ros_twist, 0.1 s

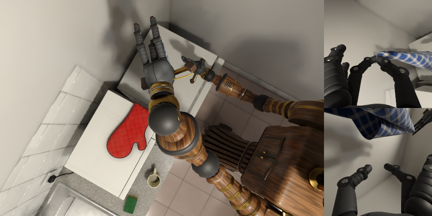R 667 -271 343, 69 15 71, -72 15 67, 27, tips 0 -23 145, 23 102 130, 0 22 147, -23 103 129. L 736 -93 830, 51 -76 -40, -50 12 -86, 0, tips 0 4 144, 23 -77 145, 0 -6 148, -23 -78 145. Camera 616 99 1385, 4 -8 -100, -88 -48 0

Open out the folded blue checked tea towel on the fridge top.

right_twist: {linear: {x: 0.000, y: 0.017, z: -0.008}, angular: {x: -0.10, y: -0.09, z: 0.01}}
right_gripper: {position: 0.027}
right_thumb: {thumb_x: 0.000, thumb_y: 0.000, thumb_z: 0.000}
right_index: {index_x: 0.000, index_y: 0.000, index_z: 0.000}
right_middle: {middle_x: 0.000, middle_y: 0.000, middle_z: 0.000}
right_ring: {ring_x: 0.000, ring_y: 0.000, ring_z: 0.000}
left_twist: {linear: {x: 0.000, y: 0.000, z: 0.000}, angular: {x: 0.00, y: 0.00, z: 0.00}}
left_gripper: {position: 0.000}
left_thumb: {thumb_x: 0.000, thumb_y: 0.000, thumb_z: 0.000}
left_index: {index_x: 0.000, index_y: 0.000, index_z: 0.000}
left_middle: {middle_x: 0.000, middle_y: 0.000, middle_z: 0.000}
left_ring: {ring_x: 0.000, ring_y: 0.000, ring_z: 0.000}
